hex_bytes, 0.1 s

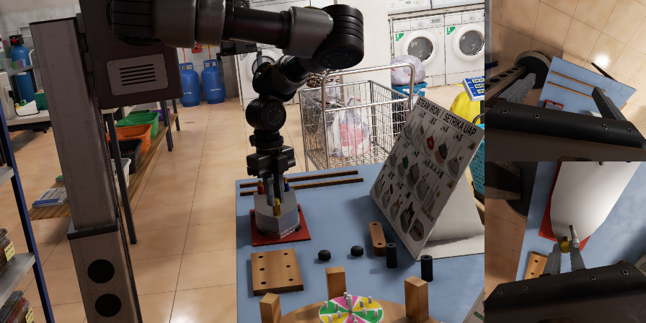R 21 482 1292, 0 100 0, 81 0 59, 17. L -33 253 1805, 0 100 0, 99 0 17, 110. Base. Camera 582, -3 28 96, 99 12 0

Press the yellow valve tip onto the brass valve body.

8047FB805800800800B54800800800800800800000800800800
